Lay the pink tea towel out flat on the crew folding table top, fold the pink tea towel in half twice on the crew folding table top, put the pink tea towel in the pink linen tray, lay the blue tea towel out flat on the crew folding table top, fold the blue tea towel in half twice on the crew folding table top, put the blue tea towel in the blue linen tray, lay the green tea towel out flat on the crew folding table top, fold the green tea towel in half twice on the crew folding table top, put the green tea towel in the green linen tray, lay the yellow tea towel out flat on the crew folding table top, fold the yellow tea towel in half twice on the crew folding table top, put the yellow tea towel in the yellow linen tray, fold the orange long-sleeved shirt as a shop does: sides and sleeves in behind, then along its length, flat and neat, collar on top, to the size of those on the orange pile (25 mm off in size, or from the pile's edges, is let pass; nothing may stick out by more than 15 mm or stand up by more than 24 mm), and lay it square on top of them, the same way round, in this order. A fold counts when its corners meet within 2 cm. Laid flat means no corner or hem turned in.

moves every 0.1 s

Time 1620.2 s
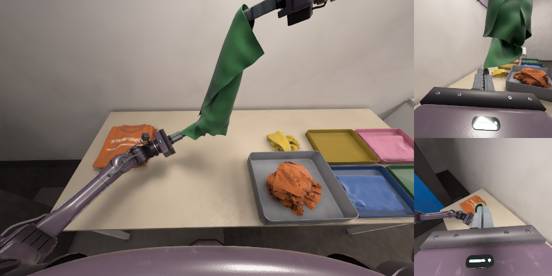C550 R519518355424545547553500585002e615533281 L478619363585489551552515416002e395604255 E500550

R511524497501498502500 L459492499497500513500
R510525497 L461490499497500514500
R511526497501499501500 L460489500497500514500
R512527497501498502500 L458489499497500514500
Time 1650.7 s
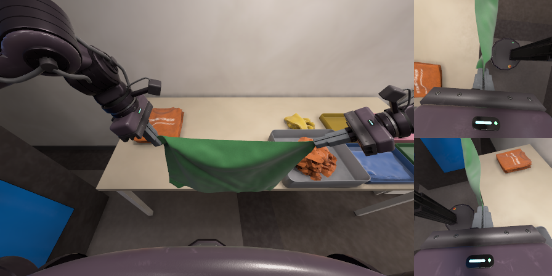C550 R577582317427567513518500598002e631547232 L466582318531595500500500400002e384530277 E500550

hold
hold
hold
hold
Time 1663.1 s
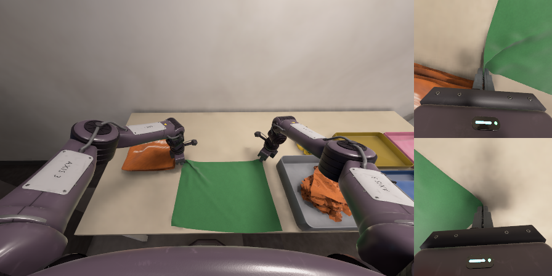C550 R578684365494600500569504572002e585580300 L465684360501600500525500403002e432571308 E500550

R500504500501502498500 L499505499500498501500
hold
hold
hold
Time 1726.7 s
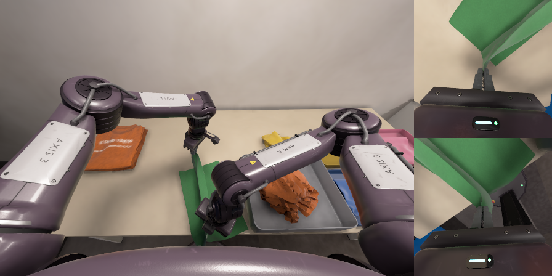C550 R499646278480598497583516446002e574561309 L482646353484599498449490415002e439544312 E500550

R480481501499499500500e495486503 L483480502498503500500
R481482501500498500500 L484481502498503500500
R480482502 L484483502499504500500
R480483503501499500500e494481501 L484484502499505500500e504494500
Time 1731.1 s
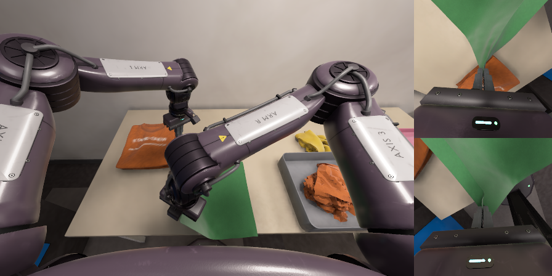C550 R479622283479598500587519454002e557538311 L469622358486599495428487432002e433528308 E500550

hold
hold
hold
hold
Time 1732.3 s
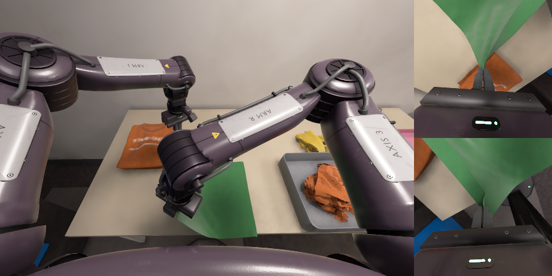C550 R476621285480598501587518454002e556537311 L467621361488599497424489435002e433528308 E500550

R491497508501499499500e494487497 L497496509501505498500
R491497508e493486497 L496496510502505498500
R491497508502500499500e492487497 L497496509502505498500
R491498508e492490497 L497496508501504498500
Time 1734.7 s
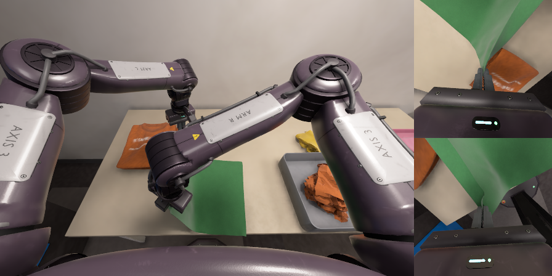C550 R471626289481598503584518449002e549536310 L472626366490600500413492451002e437530309 E500550

R501520491499506501500 L516522492500506502500
R500521491499506501500 L515521492500505502500
R500521492499505501500 L514522491500505502500
R501522492499505501500 L514522492500504502500
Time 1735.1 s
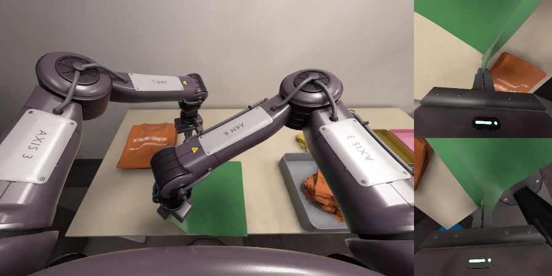C550 R471635286480598503579518442002e547542311 L478636363487599501410489458002e443535310 E500550

R502523494499506502500 L512522493
R503522496499506502500 L510522495500499501500
R505523498499505501500e505510501 L508522497501497501500
R505523498499505501500e505510501 L506521498501495501500e507509501
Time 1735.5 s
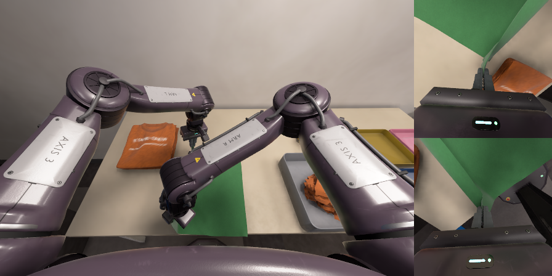C550 R472645285479598504574519435002e547549311 L482645362486599500411487456002e448542311 E500550

R505523498499506502500e507512501 L505521499501494501500e515515500
R504523498499506502500 L505521499501495502500e515520500
R504522499499505502500 L506521498501495502500e513523500
R505520500499505501500 L504519498501495501500e510520499
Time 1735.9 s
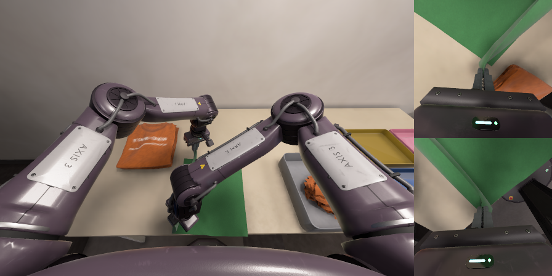C550 R474654284476597504568519429002e549554312 L484654362483599500416486448002e453549311 E500550

R504514499499504501500 L503515498501497500500
R502508499 L501509498501498500500
R501505498
R500502499 L500501499
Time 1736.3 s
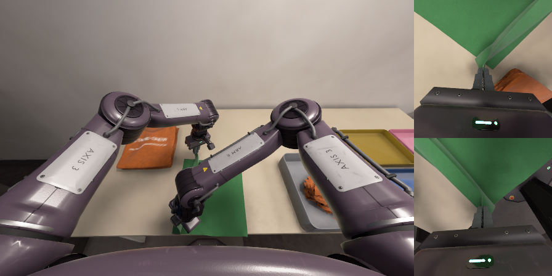C550 R475658284476597504566519427002e550558311 L485658361483599500417486446002e455554311 E500550

R500501499500501500500
hold
hold
hold
B500498500
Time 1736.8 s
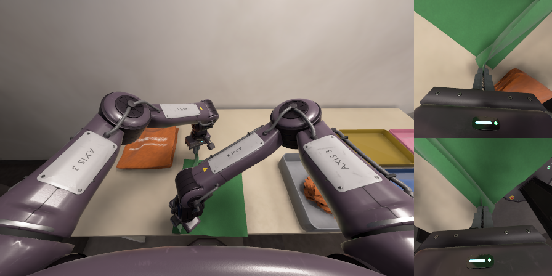C550 R475658284476597504565519427002e550558311 L485658362483599500417486446002e455554311 E500550

B499490500
B497477500
L503500499500500501500 B495464500
B494453499
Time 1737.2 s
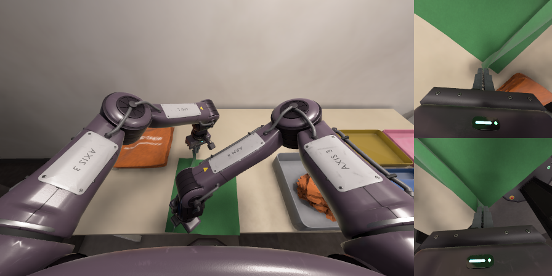C550 R476659284476597504565519427002e550558312 L486658362483599500417486446002e455554311 E500550

B493447499
L501500499 B493447499
B494452499
B495460500
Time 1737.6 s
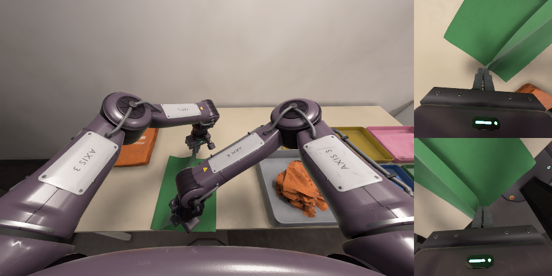C550 R474658285475597504565520427002e549558312 L485658362482598500417485446002e454554311 E500550

B497471500
B498485500
hold
hold
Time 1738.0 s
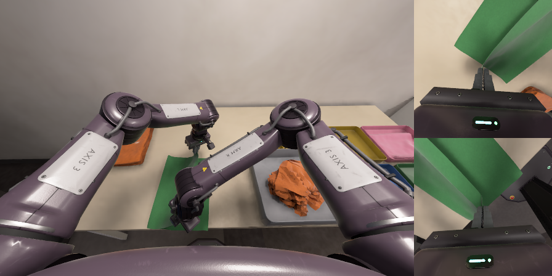C550 R474658285476597504565519427002e549558312 L484658362483598500417486446002e454554311 E500550

hold
hold
hold
hold
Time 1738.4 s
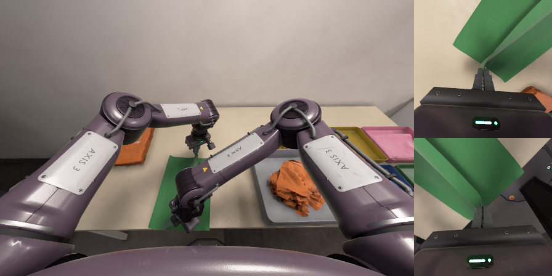C550 R475658284476597504565519427002e551558311 L485658362483599500417486446002e455554311 E500550

hold
hold
hold
R501502499 L501502498
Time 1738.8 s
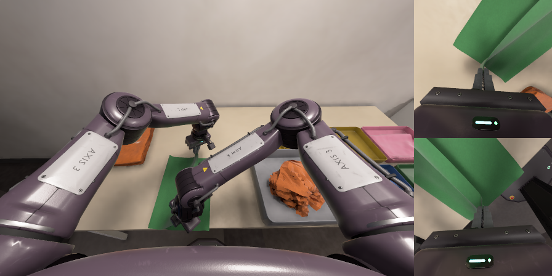C550 R475658284476597504565519427002e551558311 L485658362483599500417486446002e456554311 E500550

R504504498500500499500 L502503498500499500500
R508506497 L503506498501497499500
R510509497499500498500 L504508498501495498500
R512510496499500497500 L505510497501495498500
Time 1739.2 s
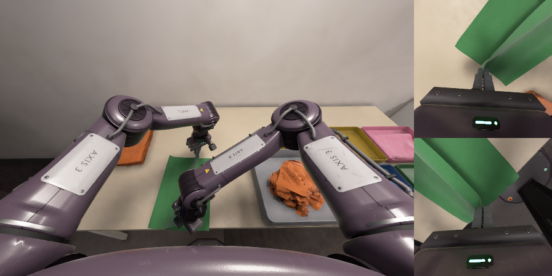C550 R477661284478597503566518427002e551559311 L486660361484599500419487442002e456556311 E500550

R514511496499500497500 L506511497501495498500
R514511495499500497500 L506512497501495498500
R514511494499499497500 L507512497501495498500
R514511495500500497500 L509510497501496498500
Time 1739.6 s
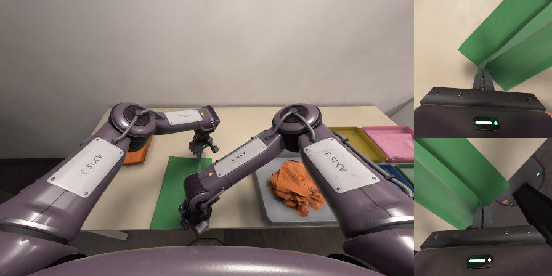C550 R484666282483598502567513427002e553561311 L490666360488599500424491436002e457560310 E500550

R513511497500500497500 L510510498500497497500
R512510498500500496500 L510509499500498497500
R511510498499501496500 L509509498501498497500e505512498
R510509498499501496500 L509509498501498497500e503511497
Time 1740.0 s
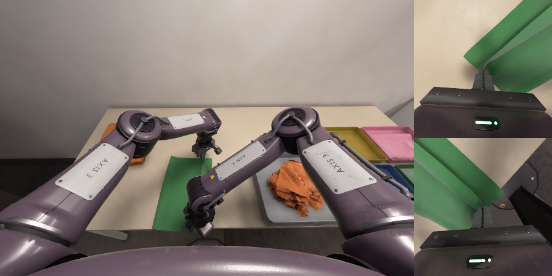C550 R489670282488599502567509426002e553563311 L494670360492600500426494433002e459565309 E500550

R510509499500501496500 L508509498500499497500
R509508499500501496500 L509507498500500497500
R508507498500500496500 L508507497501500497500
R508507498499500496500 L508506498501500497500
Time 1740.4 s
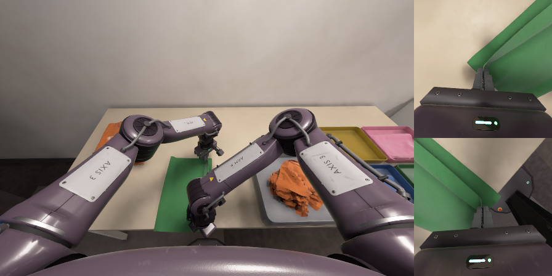C550 R493673281494600502567505426002e552564311 L498673360496600500426498433002e460567308 E500550

R508507499499500496500e496497500 L507505499500500497500
R507507499499500496500 L507505499
R506506499499500496500 L506506498500499498500
R505504499 L504504499
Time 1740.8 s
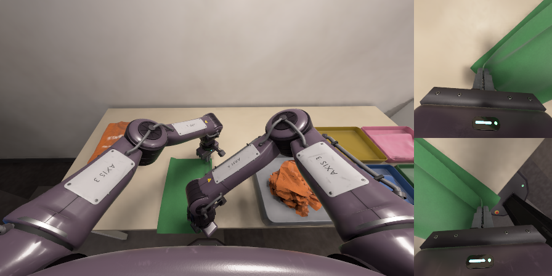C550 R496675281499600500567500426002e550565310 L501675360499600500426499433002e462570307 E500550

R502503499500500498500 L501502499501500499500
R501502498
L499501499
hold
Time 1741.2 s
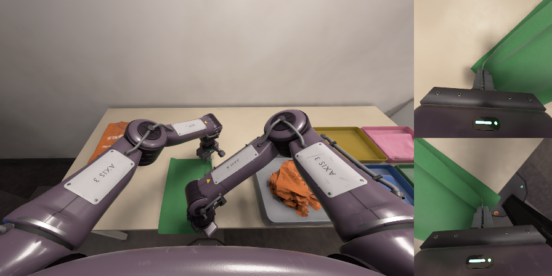C550 R497676281501600500567500426002e549565310 L501675360500600500426500433002e462570307 E500550

hold
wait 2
L500501498
L501502498
L501503499
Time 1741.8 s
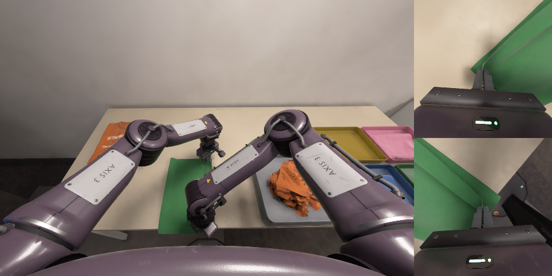C550 R497676281501600500567500426002e549565310 L501676360500600500426500433002e462570307 E500550

L501504499500500500514
L501504499500500500508
L501502499500500500517
hold
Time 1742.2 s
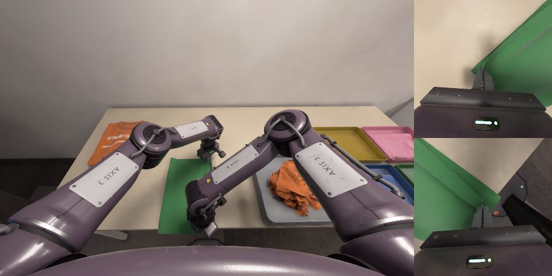C550 R497676281501600500567500426002e549565310 L502677360500600500426500433004e464572306 E500550

L501500499
Le503504498
Le503508496
Le503510495
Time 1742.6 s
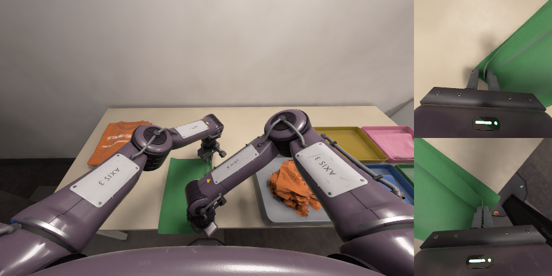C550 R497675281501600500567500426002e549565310 L502677360500600500426500433019e465574305 E500550

Le505508495
Le505507495
hold
Le504505497
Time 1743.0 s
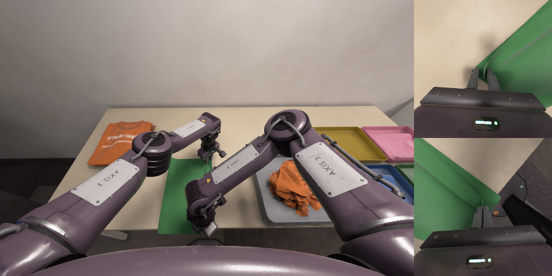C550 R497676281501600500567500426002e549565310 L502677360500600500426500433019e466577304 E500550

hold
Le501505497
hold
Le496505499
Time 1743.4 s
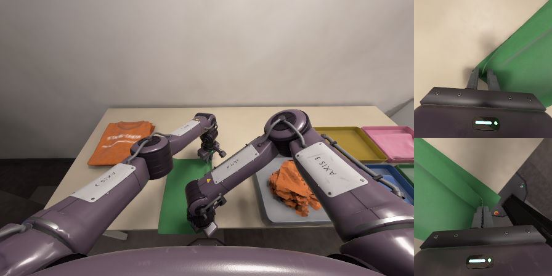C550 R497676281501600500567500426002e549565310 L502677360500600500426500433019e466579303 E500550

hold
Le493506499
Le492508498
Le493509497
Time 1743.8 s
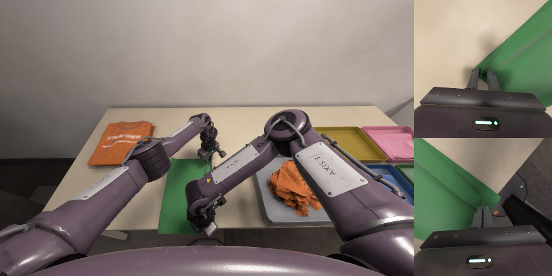C550 R497675281501600500567500426002e549565310 L502677360500600500426500433019e462583302 E500550

Le494509497
Le494510496
Le495511494
Le496512493
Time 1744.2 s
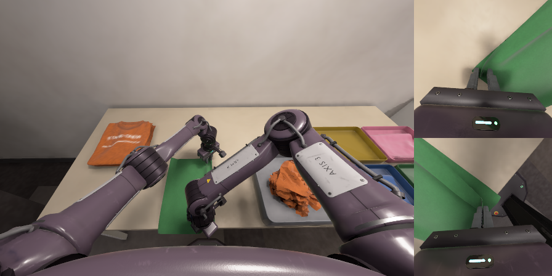C550 R497676281501600500567500426002e549565310 L502677360500600500426500433019e459589299 E500550

R500501499 L500501498500500500505e497512493
L501501500e501505497
L503500502e505496501
L505500504e509490504
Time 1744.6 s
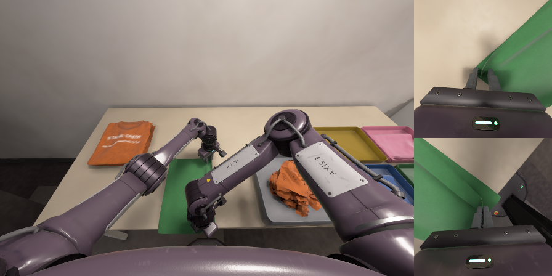C550 R497676281501600500567500426002e550565310 L503677360500600500426500433024e459592297 E500550

L507500505e512487505
L507499506
L507497506
L504492504e504494502
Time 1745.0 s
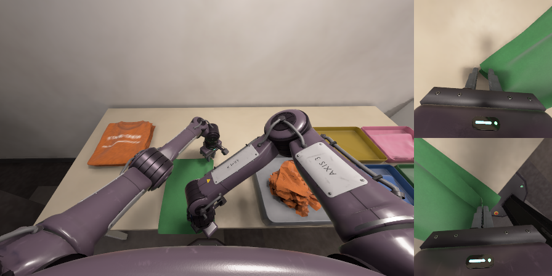C550 R497676281501600500567500426002e549565310 L505677363500600500426499433024e464587299 E500550

L502486502
L500483501
L501482501
L501486500
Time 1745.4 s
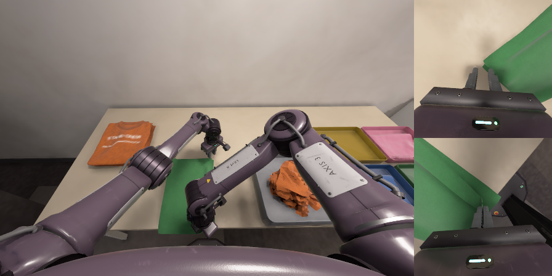C550 R497676281501600500567500426002e550565310 L507670365500600500426500433024e463587300 E500550

L500492499
L500496498
hold
hold
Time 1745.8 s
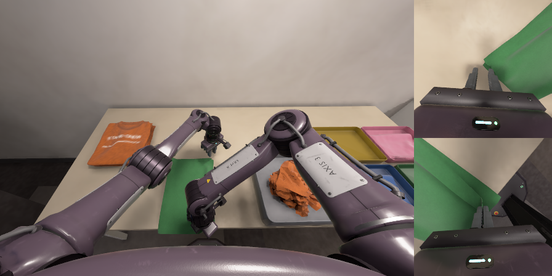C550 R497676281501600500567500426002e549565310 L507667365500600500426500433024e463587300 E500550

hold
hold
L498498498
L495495497500499499492
L490491496500497498500
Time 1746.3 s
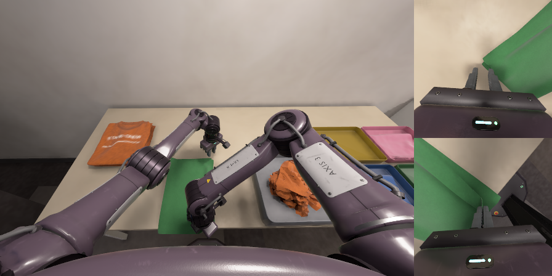C550 R497676281501600500567500426002e549565310 L505666364501600500426500432024e461587300 E500550

L486487496500496498485
L483484496500496498500
L482484496500496498476
L485487496500497499500
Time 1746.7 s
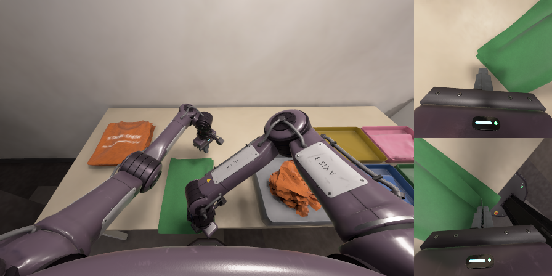C550 R497676281501600500567500426002e550565310 L498659363504600501431503428000e455591299 E500550

L492489497500498499500e500502498
L494490498500498499500e511513489
L492493497499498499500e514516486
L491497496e511509491
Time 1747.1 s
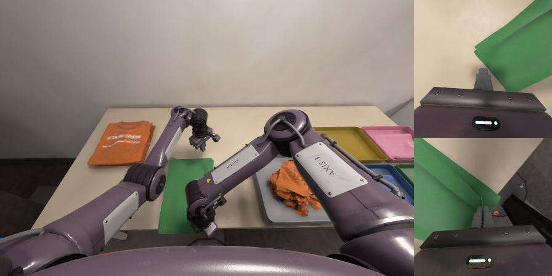C550 R497676281501600500567500426002e549565310 L495655363506600500433504426000e458597294 E500550

L495498497
hold
hold
L500501499500499500500
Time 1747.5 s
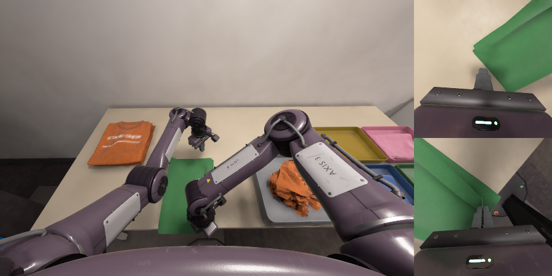C550 R497676281501600500567500426002e550565310 L494654362506600500433504426000e459598293 E500550

L500499500
L501496503502499500500
L504489509505499499500
L506482515507498497500e495492507
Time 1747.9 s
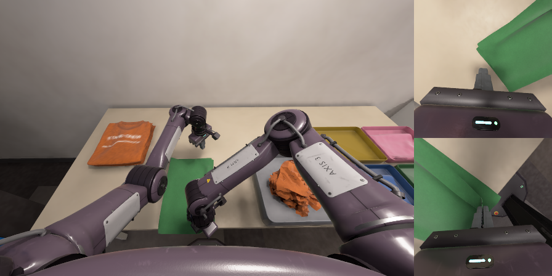C550 R497676281501600500567500426002e550565310 L495652365506600503434507425000e459598293 E500550

L509473520510497496500e492489510
L513466523512497494500e491488512
L518460524513498493500e489487512
L521456522514498492500e487485513
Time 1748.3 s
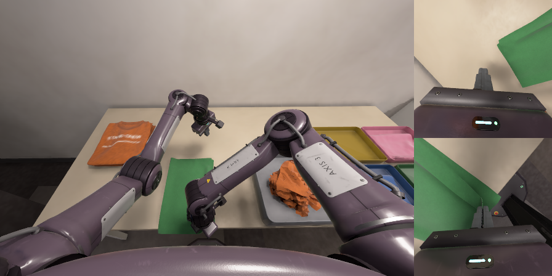C550 R497676281501600500567500426002e550565310 L502635376515596523439528426000e455594297 E500550

L519455519514498491500e481484513
L510461514513497492500e475486512
L497471509511495493500e466487510
L484485503508493494500e458488506
